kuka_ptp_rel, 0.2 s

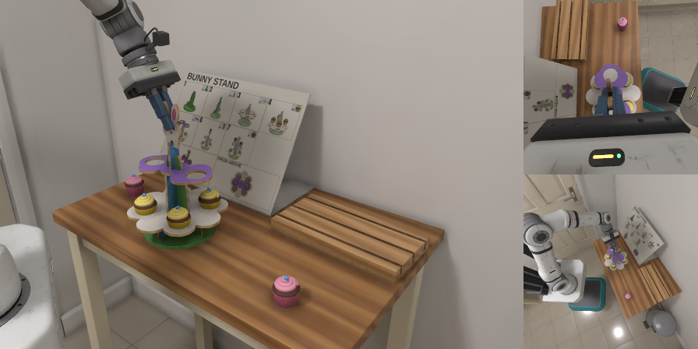R joints -47 17 111 -32 65 -55, 436 243 252, 25 -44 -86, -87 -49 0, 6. Torso joints 505. Base. Camera 210 -640 553, 40 81 -42, 90 -44 0

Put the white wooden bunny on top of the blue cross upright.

PTP_REL {A1 0.01, A2 0.52, A3 0.58, A4 -0.28, A5 -0.95, A6 0.65}
GRIP(0.1)
